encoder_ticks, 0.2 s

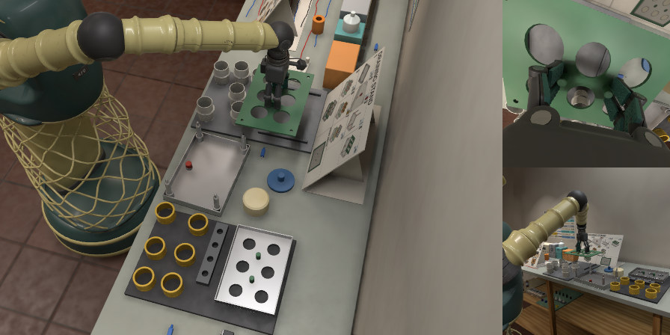R joints 122 -10 53 68 -42 -69 41, 773 281 163, 1 0 -100, 31 -95 0, 81. Torso joints 605. Camera 1346 -692 1354, -33 48 -82, 83 56 -1
3432,1929,2653,2827,1569,1264,2513,81,605

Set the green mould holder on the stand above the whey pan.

3466,1992,2653,2914,1560,1277,2526,71,605
